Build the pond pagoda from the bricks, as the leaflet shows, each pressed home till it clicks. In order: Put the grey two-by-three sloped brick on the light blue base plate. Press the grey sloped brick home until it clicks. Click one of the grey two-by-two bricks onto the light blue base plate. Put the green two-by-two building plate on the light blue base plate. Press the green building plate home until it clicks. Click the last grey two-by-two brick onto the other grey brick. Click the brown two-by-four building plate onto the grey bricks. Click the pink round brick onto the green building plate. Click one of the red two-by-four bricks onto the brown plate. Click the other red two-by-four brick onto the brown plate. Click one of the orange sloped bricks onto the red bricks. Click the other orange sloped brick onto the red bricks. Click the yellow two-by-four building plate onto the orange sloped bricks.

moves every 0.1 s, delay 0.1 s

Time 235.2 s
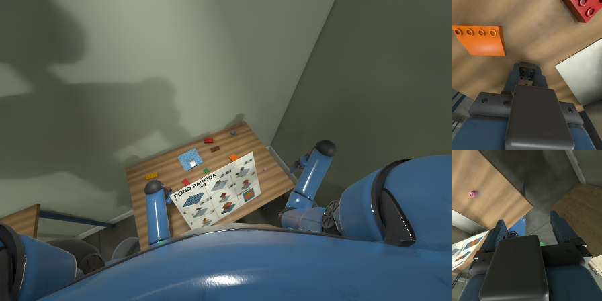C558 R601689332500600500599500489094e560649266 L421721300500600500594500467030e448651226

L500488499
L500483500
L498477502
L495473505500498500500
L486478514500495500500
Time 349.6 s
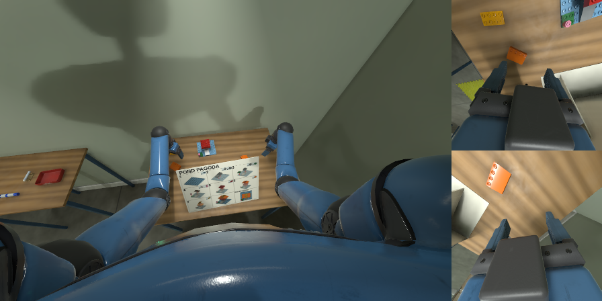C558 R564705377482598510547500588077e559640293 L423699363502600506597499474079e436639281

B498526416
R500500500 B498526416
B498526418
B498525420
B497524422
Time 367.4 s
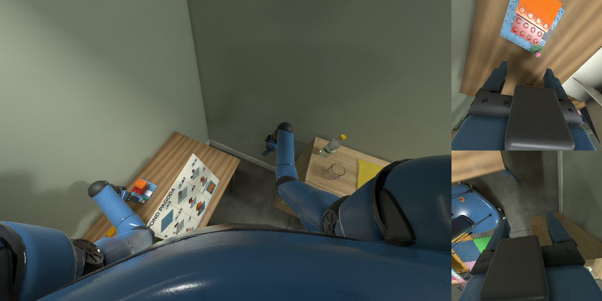C558 R564705377482598510547500588077e559640293 L364717299501600505600499493078e426648250

L498508459498485501500
L500511460498485501500
L502514461498485500500
L502516463498485499500
L502518464498485499500
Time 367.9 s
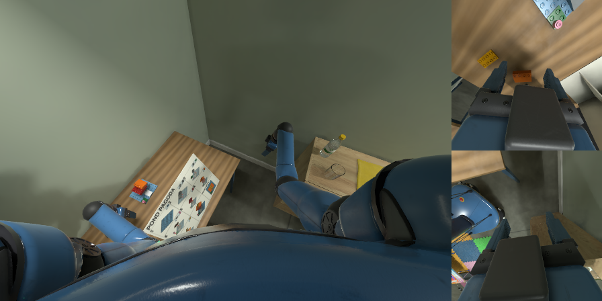C558 R564705377482598510547500588077e559640293 L364723277500600502598499522078e434650241

R500500500 L503519468498486500500
L504519473498489500500
L503517481499493500500
L503515488499496500500
L502512494
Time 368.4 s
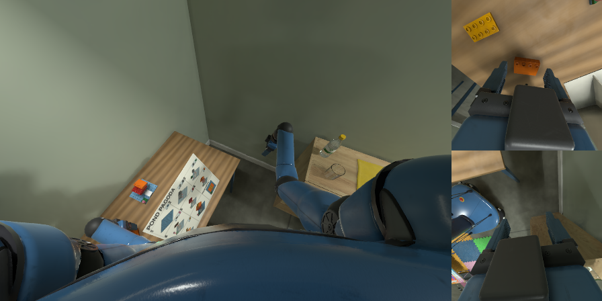C558 R564705377482598510547500588077e559640293 L366733264501600500592499540078e438651238

L501507497
L500503499
hold
hold
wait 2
L501503500501499500500
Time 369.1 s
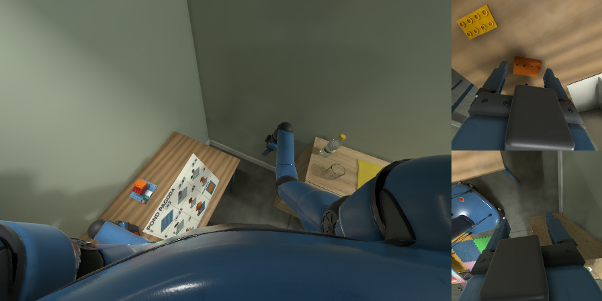C558 R564705377482598510547500588077e559640293 L366736262501600500591499542078e437651238

L501507499
L502512499500499501500
L501515499500499501500
L501513499
L500509500
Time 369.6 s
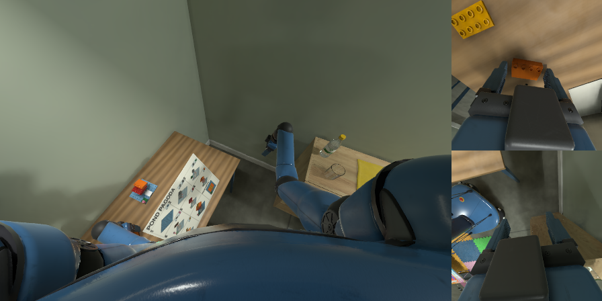C558 R564705377482598510547500588077e559640293 L367741261500600500590500543078e437651238

hold
L500501500
hold
L500500500500500500471
hold
hold
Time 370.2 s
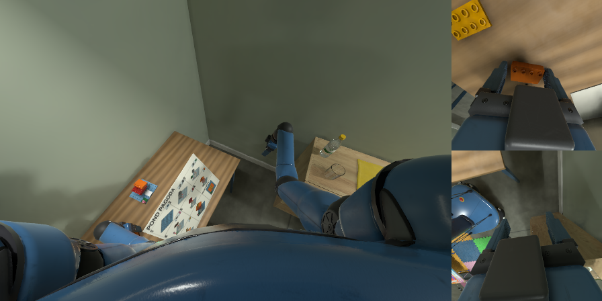C558 R564705377482598510547500588077e559640293 L367744262500600500590500543078e435651238

hold
hold
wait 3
L500497500
L500493500
L500487501
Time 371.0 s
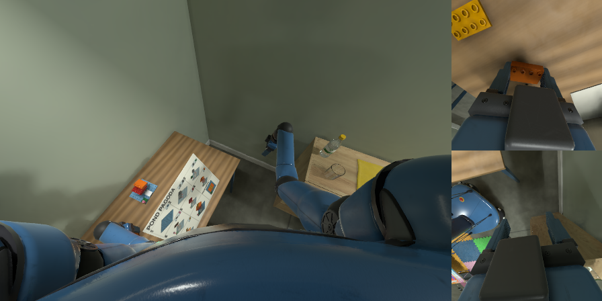C558 R564705377482598510547500588077e559640293 L367744262500600500590500543062e436651238

L499482502
L498477507500503500500
L497474514500507500500
L495476524500512499500
L494481532500516499500
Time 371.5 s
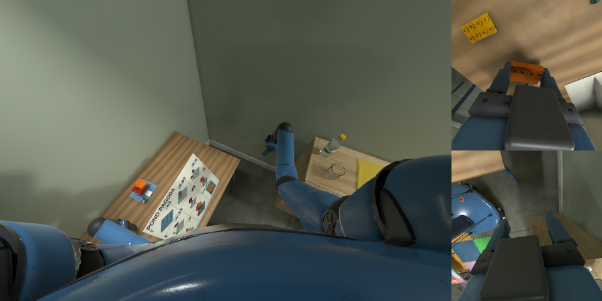C558 R564705377482598510547500588077e559640293 L366733265500600500592500539062e438651238

L493484535500519500500
L494486536500519500500
L494487536500519499500
L496489536500519499500
L497493536500518500500
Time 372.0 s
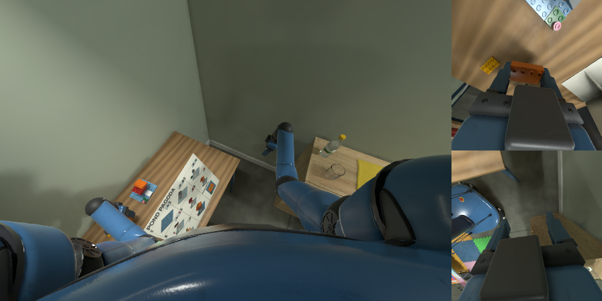C558 R564705377482598510547500588077e559640293 L363724284500600500600500505062e430650244

L497496536501518500500
L497497537501519500500
L498498537500518500500
L500500536500515500500
L502502533501511500500
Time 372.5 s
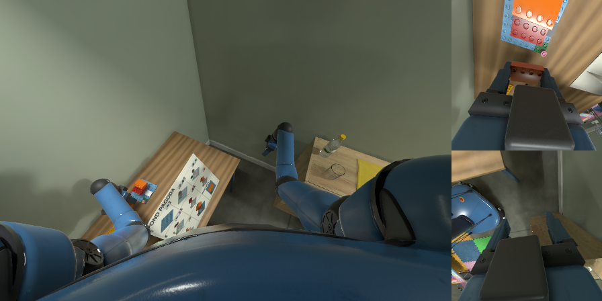C558 R564705377482598510547500588077e559640293 L361722302500600499596499473062e421646255

L504503526
L505504519
L504503513500500500500
L503502507
L501501503
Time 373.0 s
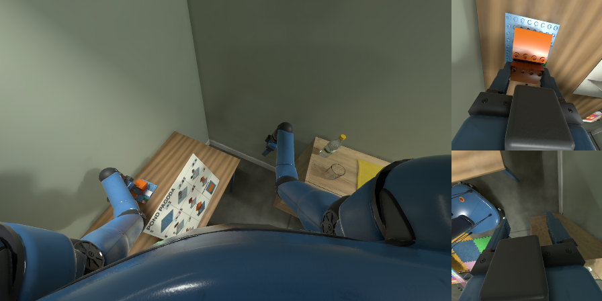C558 R564705377482598510547500588077e559640293 L363724317500600499592499461062e417642263

hold
hold
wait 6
L501500500
L502501501
hold
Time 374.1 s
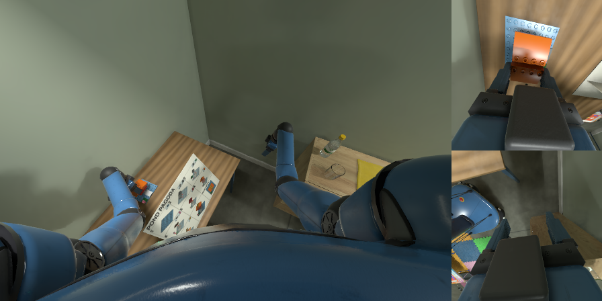C558 R564705377482598510547500588077e559640293 L363724318501600500592499461062e417642264

L501500501
hold
L500501500
hold
L500500500
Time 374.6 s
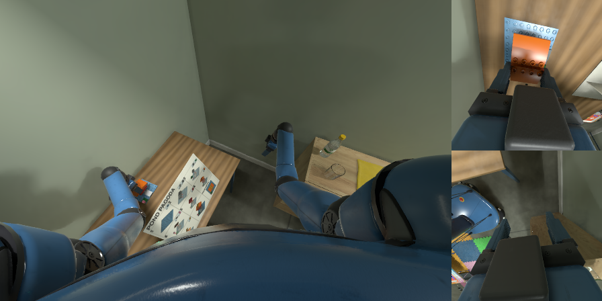C558 R564705377482598510547500588077e559640293 L364725319500600500592499461062e417642264

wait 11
L500500500
hold
L500500500
hold
L500500500
L500501500
hold
hold
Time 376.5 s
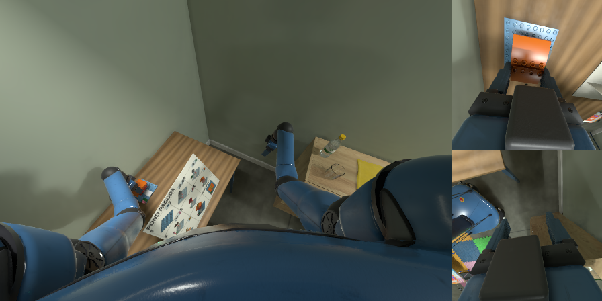C558 R564705377482598510547500588077e559640293 L364725319500600500592499461062e417642264

L500501500
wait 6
L500502499
L500504499
L500506499
L500508499
L500510499
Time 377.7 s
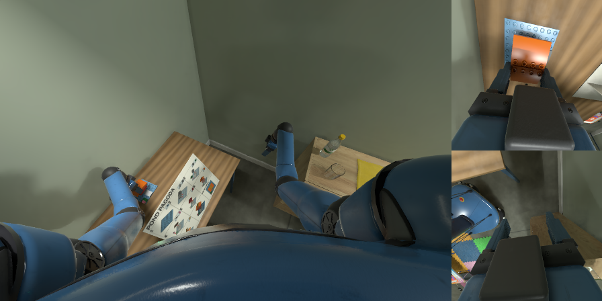C558 R563705378482598510547500588077e559640294 L363726319500600500592500461062e416642265

L500512499
L500513499
L500513499
L500514499
L500515499
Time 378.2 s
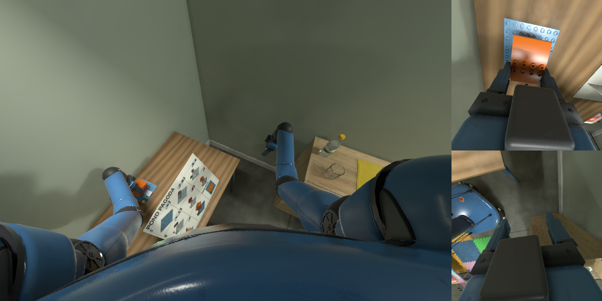C558 R563705378482598510547499588077e558640294 L362727320500600500592500461062e414641266

hold
hold
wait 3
L500513499
L500510499
L500507499
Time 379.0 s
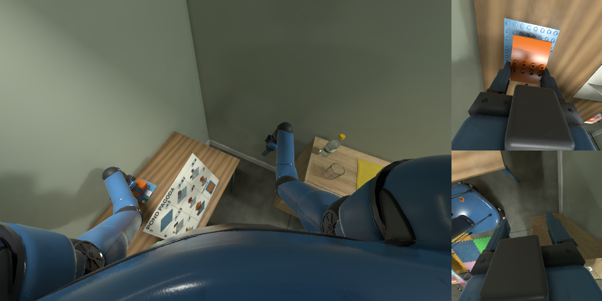C558 R563705378482598510547499588077e558640294 L362726320500600500592500461062e414641267

L500505499
L500503499
L500501499
L500500499
L500500499500500500516
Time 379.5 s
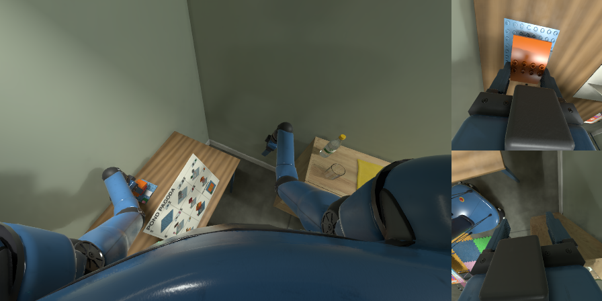C558 R564705377482598510547500588077e559640293 L364726319500600500592500461062e416642264

hold
hold
hold
hold
hold
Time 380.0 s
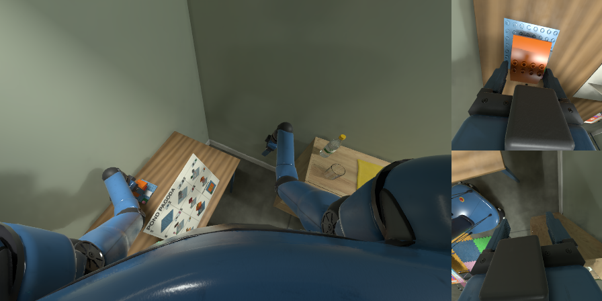C558 R564705377482598510547500588077e559640293 L364726319500600500592500461078e417642264

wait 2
L500497500
L500493500
L499488498
L498484496500498500500
L495486490500493500500
